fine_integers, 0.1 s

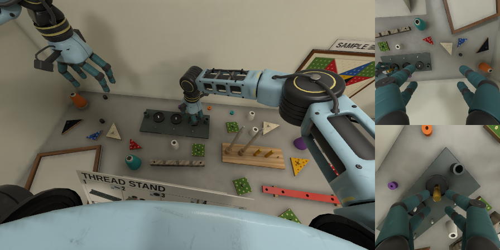R 495 22 66, 0 0 -100, -74 -67 0, 27, tips 19 -22 131, 19 22 131, -19 22 131, -19 -22 131. L 434 317 313, 0 -1 -100, 13 99 -1, 80, tips 18 48 131, 19 -48 131, -19 -49 131, -19 48 131. Base. Head 5 59. Camera 122 8 622, 51 4 -86, 9 -100 0
49549,2175,6625,28678,-12787,84,2704,1851,-2162,13107,1857,2162,13089,-1857,2218,13135,-1857,-2169,13132,43427,31685,31279,1990,31322,-87,8042,1815,4818,13077,1857,-4844,13095,-1857,-4851,13099,-1857,4838,13118,0,0,0,854,10281

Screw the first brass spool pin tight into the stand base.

49537,2197,6606,28686,-12759,68,2504,1851,-1918,13109,1857,1928,13093,-1857,1922,13132,-1857,-1873,13129,43424,31687,31276,1990,31323,-74,8096,1816,4840,13075,1857,-4843,13088,-1857,-4849,13092,-1857,4836,13109,-14,1,-4,852,10281
